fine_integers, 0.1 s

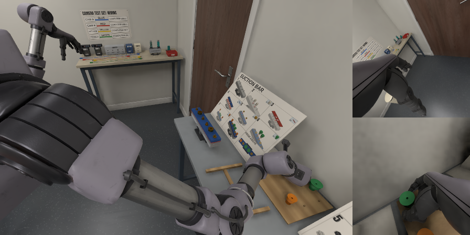R 509 -728 30, 68 -4 -73, -16 -98 -9, 32, tips 15 14 124, 23 78 125, 5 43 74, -11 40 66, -27 38 60. L 592 425 346, 0 0 -100, -100 0 0, 96, tips 15 12 123, 26 -105 124, 5 -106 125, -16 -106 122, -40 -102 103. Base. Camera -51 -409 623, 74 27 -62, 35 -94 1
50864,-72793,3012,-28840,2839,-11445,3163,1496,1420,12439,2334,7849,12540,500,4318,7432,-1128,3988,6618,-2708,3777,5961,59239,42508,34585,22213,-22213,-1,9600,1501,1198,12309,2592,-10543,12443,500,-10620,12530,-1612,-10634,12168,-3973,-10203,10318,0,0,0

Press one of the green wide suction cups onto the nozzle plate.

50866,-72783,3022,-28838,2848,-11449,2253,1498,2183,12440,2284,7194,12540,500,4305,7438,-1127,3987,6560,-2706,3776,5907,59246,42524,34601,22220,-22206,-1,9600,1501,1198,12309,2592,-10543,12443,500,-10620,12530,-1612,-10634,12168,-3972,-10203,10318,6,3,3
